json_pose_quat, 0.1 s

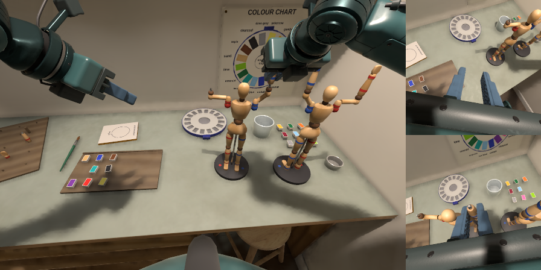R 542 -171 365, 71 3 -71, 4 -100 0, 14. L 449 164 361, 55 -38 -74, -57 -82 0, 29. Base. Head 0 41. Camera 113 0 547, 75 0 -66, 0 -100 0
{"right": {"position": [0.542, -0.171, 0.365], "rotation": [0.008, -0.924, -0.017, -0.383], "gripper": 0.014}, "left": {"position": [0.449, 0.164, 0.361], "rotation": [0.106, 0.891, -0.278, 0.343], "gripper": 0.029}, "base": [0.000, 0.000, 0.000], "head": [-0.002, 0.720]}

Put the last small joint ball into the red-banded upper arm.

{"right": {"position": [0.542, -0.171, 0.362], "gripper": 0.000}}
